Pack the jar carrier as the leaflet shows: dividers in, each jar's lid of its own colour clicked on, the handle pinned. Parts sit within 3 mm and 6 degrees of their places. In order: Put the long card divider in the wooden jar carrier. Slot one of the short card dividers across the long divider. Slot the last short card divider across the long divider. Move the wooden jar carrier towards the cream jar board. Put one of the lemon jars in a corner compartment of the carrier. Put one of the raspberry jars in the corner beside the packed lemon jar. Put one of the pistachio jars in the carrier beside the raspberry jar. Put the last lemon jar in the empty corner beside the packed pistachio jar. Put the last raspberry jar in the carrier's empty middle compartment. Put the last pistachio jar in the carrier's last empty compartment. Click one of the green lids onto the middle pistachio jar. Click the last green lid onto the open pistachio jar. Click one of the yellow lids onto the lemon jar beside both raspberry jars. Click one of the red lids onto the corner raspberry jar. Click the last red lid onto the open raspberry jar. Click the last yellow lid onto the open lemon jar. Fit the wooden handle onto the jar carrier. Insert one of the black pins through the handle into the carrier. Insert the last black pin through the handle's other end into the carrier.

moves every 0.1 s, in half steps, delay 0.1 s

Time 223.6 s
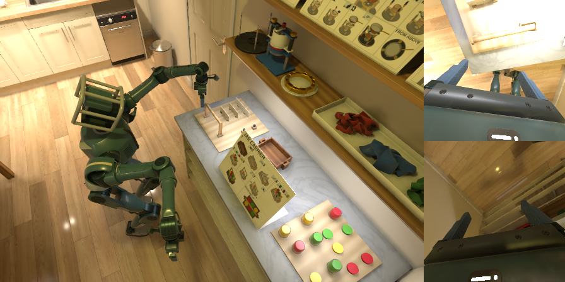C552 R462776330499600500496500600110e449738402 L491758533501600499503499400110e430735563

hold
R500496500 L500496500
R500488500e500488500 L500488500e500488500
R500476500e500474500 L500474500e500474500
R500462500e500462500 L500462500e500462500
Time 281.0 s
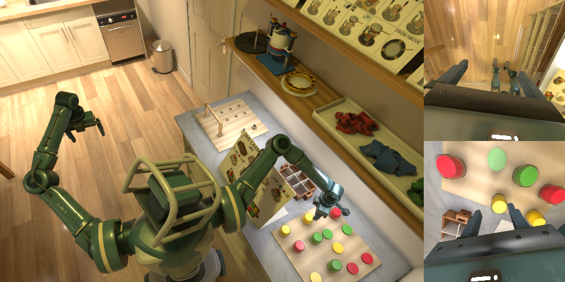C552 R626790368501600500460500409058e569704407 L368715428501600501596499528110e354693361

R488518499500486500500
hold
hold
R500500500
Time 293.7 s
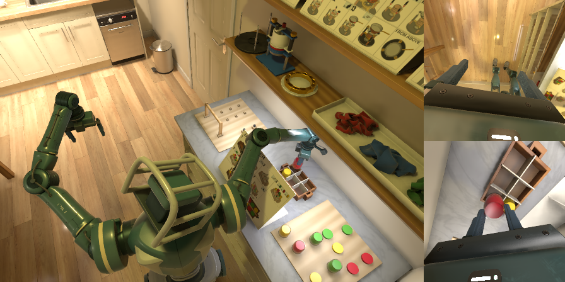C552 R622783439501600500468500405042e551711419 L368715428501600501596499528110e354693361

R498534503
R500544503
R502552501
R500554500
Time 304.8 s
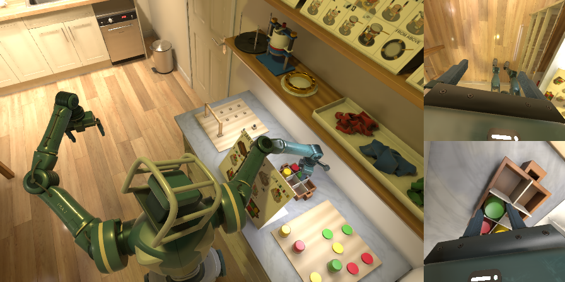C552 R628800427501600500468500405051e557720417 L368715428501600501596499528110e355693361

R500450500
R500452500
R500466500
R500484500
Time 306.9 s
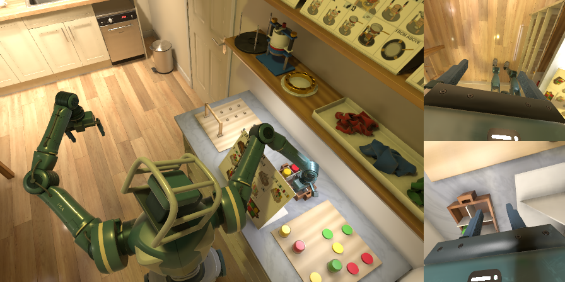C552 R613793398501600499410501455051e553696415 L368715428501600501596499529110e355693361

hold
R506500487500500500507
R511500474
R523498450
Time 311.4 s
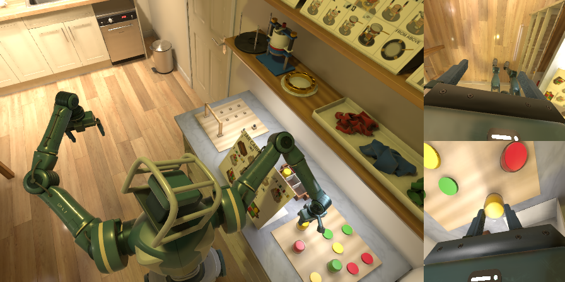C552 R618792360500600499402499479042e571697403 L368715428501600501596499528110e355693361

R575482561500526497500
R555480578500528500500
R537480590500528500500
R520480600501526498500
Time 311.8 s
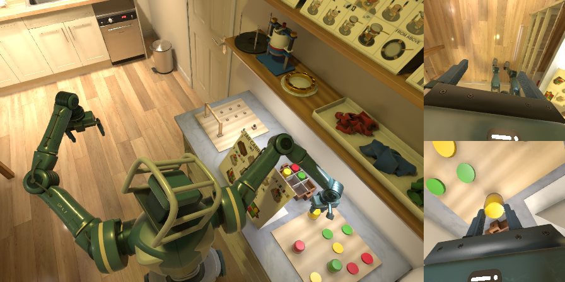C552 R630789375500600499400500499042e570700405 L368715428501600501596499528110e355693361

R512478607501526498500
R509480607500528500500
R512482604500528500500
R511484599500526500500
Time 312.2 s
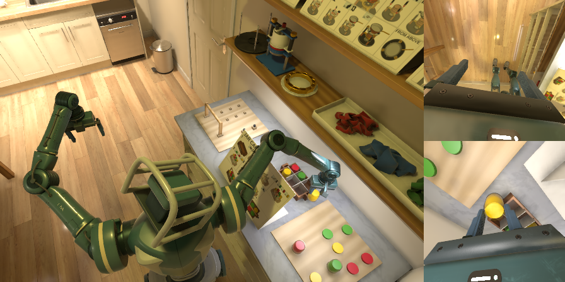C552 R633785398500600498402500518042e564702411 L368715428501600501596499528110e355693361

R508484592503524500500
R503488571503518500500
R503492544500512500500
R503496520500506500500
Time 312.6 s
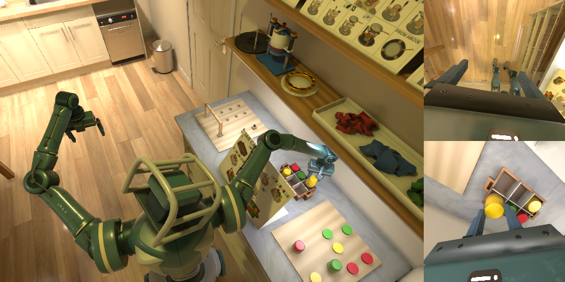C552 R634782413500600499405500531042e562705412 L368715428501600501596499528110e355693361

hold
hold
hold
R500506500
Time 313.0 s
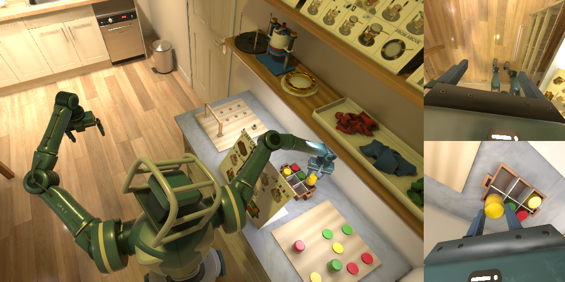C552 R634782413500600499405500532042e562705412 L368715428501600501596499528110e355693361

R500516503
R502532501
R502544501
R501552498501500498500
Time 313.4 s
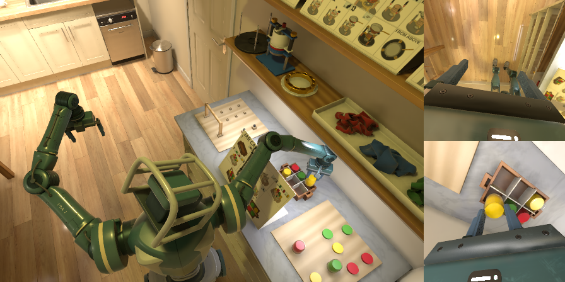C552 R634789414499600499405500532042e564708412 L368715428501600501596499528110e355693361

R500554500
R501548498
R503536500
R500522500
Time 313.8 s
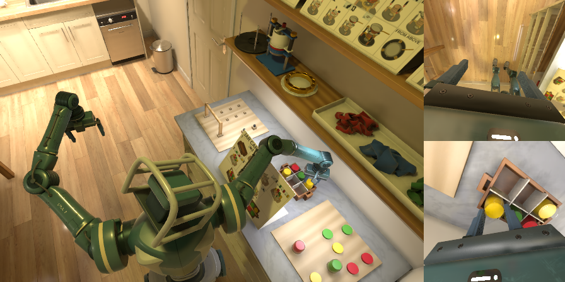C552 R634799414500600499405500532042e565714411 L368715428501600501596499528110e355693361

R500512500
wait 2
R500500500
hold
R500500500500500500514
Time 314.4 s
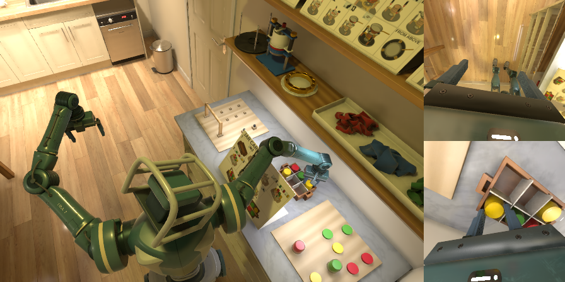C552 R634800414500600499405500532042e566715411 L368715428501600501596499528110e355693361

R500500500500500500509
hold
hold
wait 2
R498492499
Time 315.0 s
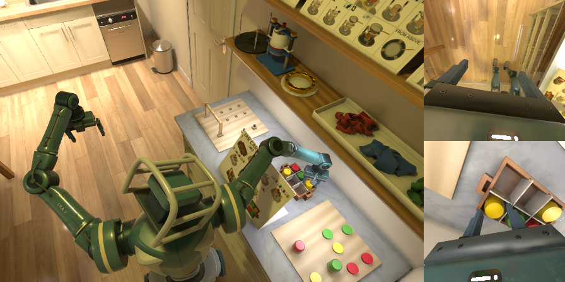C552 R634800414500600499405500532051e566715411 L368715428501600501596499528110e355693361

R497480493500500500507
R490470476
R481466454
R472476429
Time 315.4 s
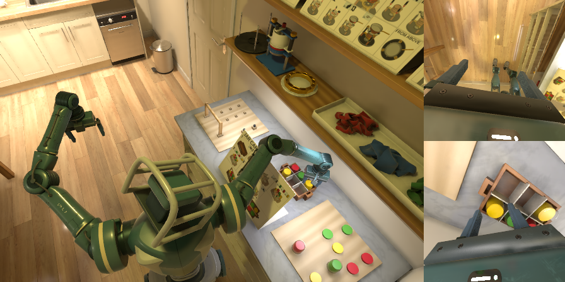C552 R633796410500600500405500532058e565712412 L368715428501600501596499528110e355693361

R466488410
R463496400
R462496399
R462496399
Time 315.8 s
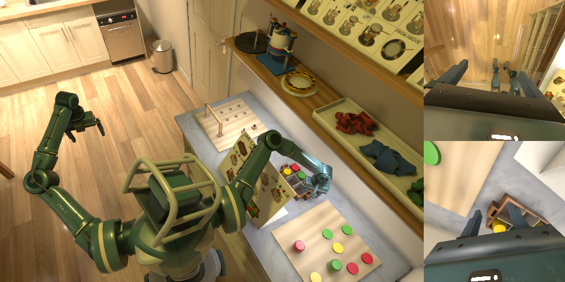C552 R625793389500600500405500532058e562703412 L368715428501600501596499528110e355693361

R460498398
R460498401
R460496401
R460496401
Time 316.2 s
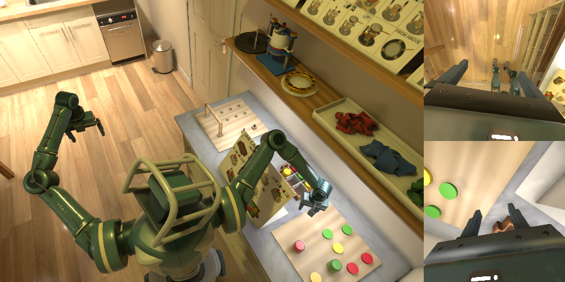C552 R617792367500600500405500532058e566700408 L368715428501600501596499528110e355693361

R460498398
R461498396
R463498397
R466502407
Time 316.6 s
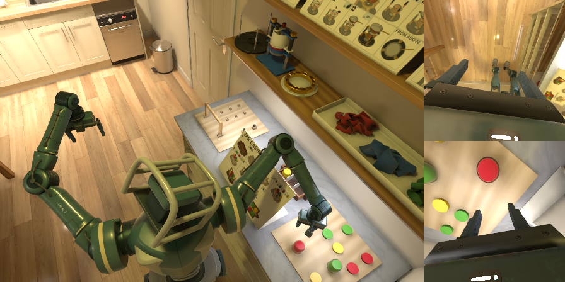C552 R609792348500600500405500532058e571700404 L368715428501600501596499528110e355693361

R470506425
R479508451
R489508475
R497506490
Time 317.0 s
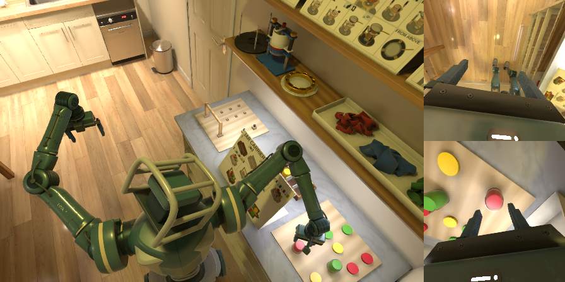C552 R604793335500600500405500532058e579703397 L368715428501600501596499528110e355693361

hold
hold
hold
R500504500
R497512500499500502500
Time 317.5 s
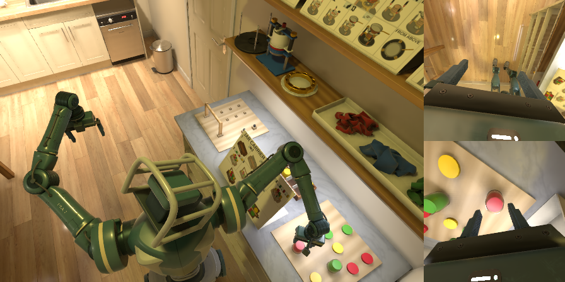C552 R604794334500600499405500532058e580704396 L368715428501600501596499528110e355693361

R498522499
R500528500
R500524500
R498518499
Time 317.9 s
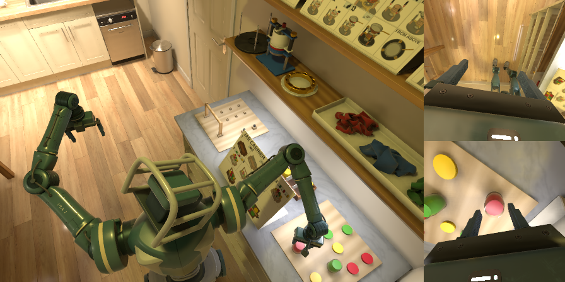C552 R603799334499600499405500532058e581705395 L368715428501600501596499528110e355693361

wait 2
R500500500
hold
R500500500498500499472
hold
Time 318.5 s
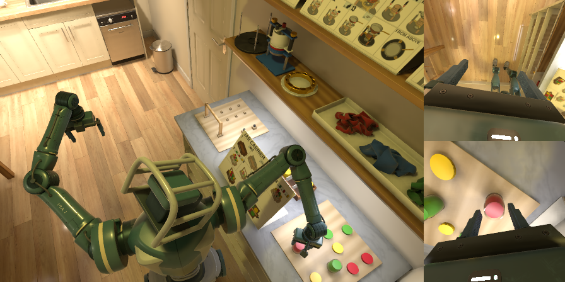C552 R603800334499600499405500532057e581705394 L368715428501600501596499528110e355693361

R500500500500500500500
hold
hold
R502492504
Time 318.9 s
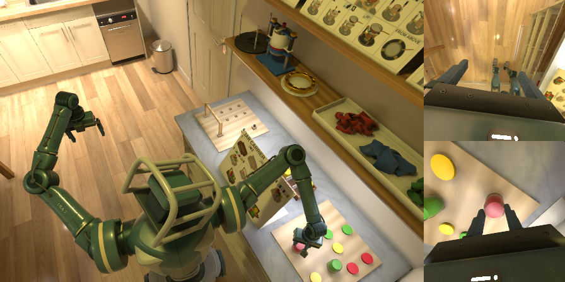C552 R603800334500600499405500532042e581705394 L368715428501600501596499528110e355693361

R506484512
R520474531
R532472555
R546476577
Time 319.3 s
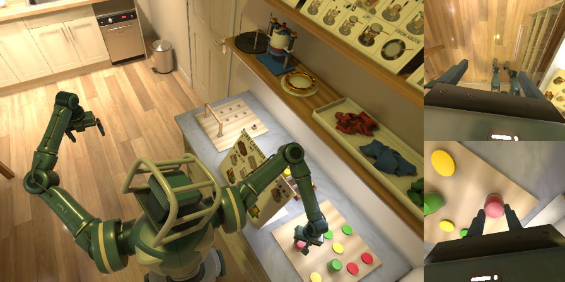C552 R605797337500600499405500532042e579703396 L368715428501600501596499528110e355693361

R554482590
R555484596
R548484598
R535482599
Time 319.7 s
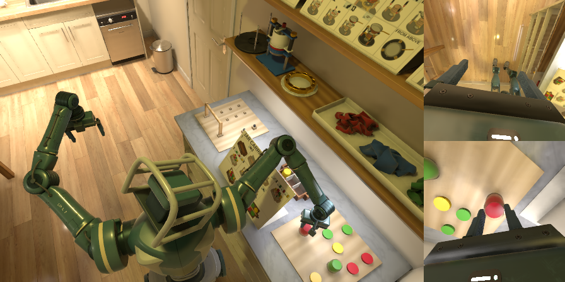C552 R617793357499600498405500532042e570700405 L368715428501600501596499528110e355693361

R526480602
R518478606
R514480608
R505482607
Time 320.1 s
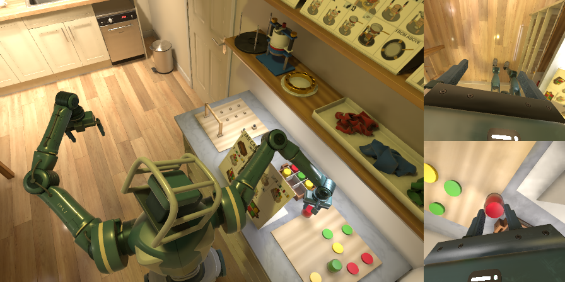C552 R622788379500600498405500532042e562699411 L368715428501600501596499528110e355693361

R495482607
R483482606
R477482604
R476484603
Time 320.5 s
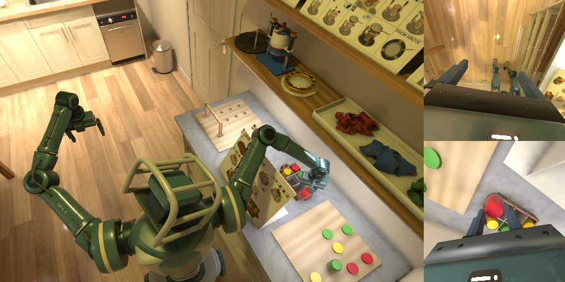C552 R621785398500600498405500532042e554700415 L368715428501600501596499528110e355693361

R476486596
R479490571
R487492542
R494496518503500500500
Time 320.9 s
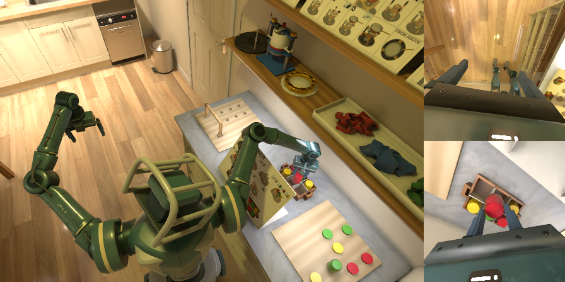C552 R616783418500600498405500532042e546701419 L368715428501600501596499528110e355693361

R498498506
hold
hold
R500506500
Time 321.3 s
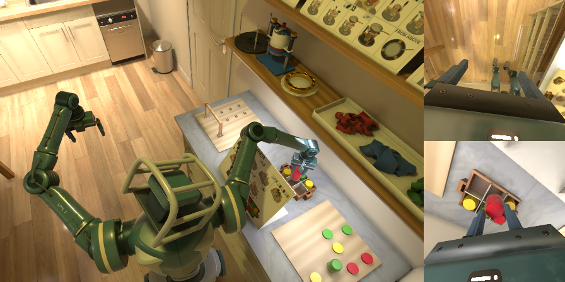C552 R615782420500600499405500532042e545701420 L368715428501600501596499528110e355693361

R500516500
R500532500
R500546500
R501554498e514524500
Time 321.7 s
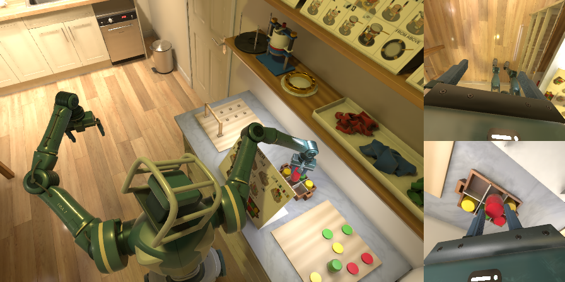C552 R615787420500600499405500532042e546704420 L368715428501600501596499528110e355693361

R501552498e516522499
R498544499e513520499
R498534499e507518500
R498522499e504512501
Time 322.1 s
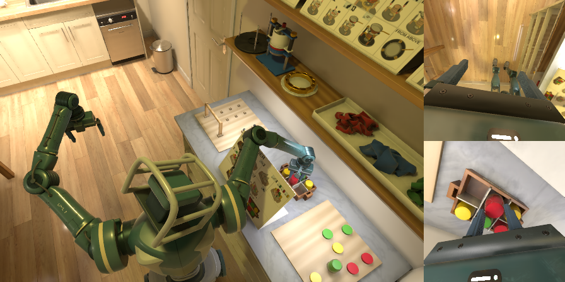C552 R615798420500600499405500532042e548708420 L368715428501600501596499529110e355693361

R500514500e503506500
hold
hold
hold
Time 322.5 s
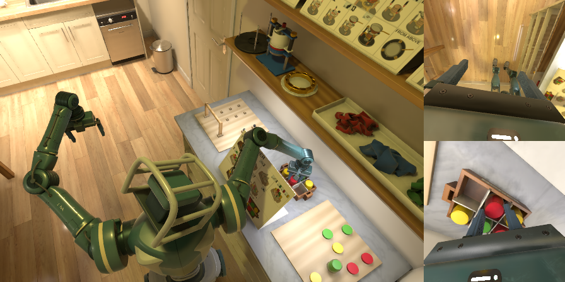C552 R615800420500600499405500532042e549709420 L368715428501600501596499529110e354693361

R500502500500500500514
R500502500500500500509
hold
hold
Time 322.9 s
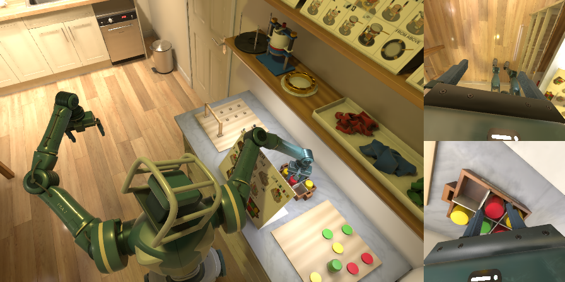C552 R615800420500600499405500532051e549709420 L368715428501600501596499528110e355693361

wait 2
R500490497
R501480491500500500507
R507470473
R513470450
R520476423
